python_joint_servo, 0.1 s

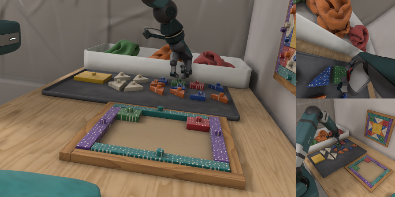R joints -32 51 83 15 -21, 615 351 816, 6 -22 -97, 65 75 -13, 11, tips 17 28 107, 18 66 108, 6 43 74. Torso joints 591. Base. Camera 586 -661 1033, -7 96 -28, 99 10 9
arm.servo_j([-0.561, 0.893, 1.453, 0.254, -0.373])
arm.gripper.move(0.011)
arm.move_thumb(0.017, 0.028, 0.107)
arm.move_index(0.018, 0.066, 0.108)
arm.move_middle(0.006, 0.043, 0.074)
torso.move(0.591)
base.move(0.000, 0.000, 0.000)

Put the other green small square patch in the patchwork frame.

arm.servo_j([-0.560, 0.907, 1.451, 0.241, -0.374])
